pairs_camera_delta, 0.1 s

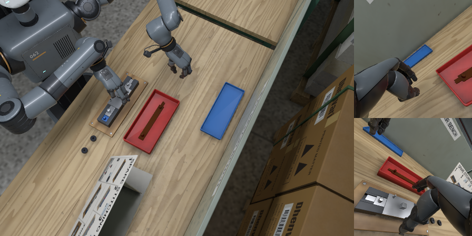R -252 -109 1157, -4 47 88, 70 64 -32, 96, tips 16 -12 122, 29 105 124, 6 107 124, -13 41 67. L 7 -192 1171, -3 37 93, -88 -45 15, 17, tips 17 -30 124, 25 -63 124, 6 -64 125, -13 -40 67. Base. Camera 1140, 3 -37 -93

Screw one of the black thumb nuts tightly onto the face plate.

R: position x=-6 y=+10 z=-4 rotation rx=+0.2 ry=-0.4 rz=-0.6 grip=-13 thumb thumb_x=+0 thumb_y=+14 thumb_z=+2 index index_x=-1 index_y=-7 index_z=+1 middle middle_x=+0 middle_y=-10 middle_z=+0 ring ring_x=+0 ring_y=+0 ring_z=+0 | L: grip=-1 thumb thumb_x=+0 thumb_y=+0 thumb_z=+0 index index_x=+0 index_y=-1 index_z=+0 middle middle_x=+0 middle_y=+0 middle_z=+0 ring ring_x=+0 ring_y=+0 ring_z=+0 | base forward=+0 left=+0 turn_left=+0.0
